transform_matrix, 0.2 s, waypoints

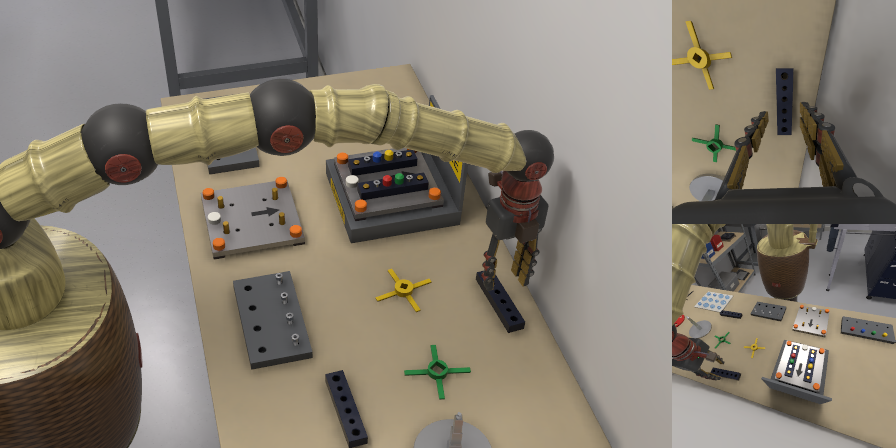R 866 -28 83, 0 -1 -100, 99 14 0, 52. Base. Camera 308 -1055 1298, 17 70 -69, 97 -23 0
matrix: -0.137 0.991 -0.002 0.866 0.991 0.137 -0.006 -0.028 -0.005 -0.003 -1.000 0.083; gripper: 0.052
base: 0.000 0.000 0.000

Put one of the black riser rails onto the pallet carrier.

matrix: -0.102 0.995 0.009 0.865 0.995 0.102 -0.003 -0.026 -0.004 0.008 -1.000 0.067
